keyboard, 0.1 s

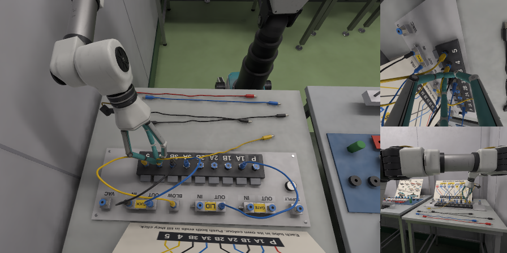R -104 559 165, 21 90 -39, 77 9 63, 0, tips 0 -5 200, 6 4 198, -6 5 201. Base. Camera 654, -1 90 43, 100 1 0

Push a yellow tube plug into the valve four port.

> x1
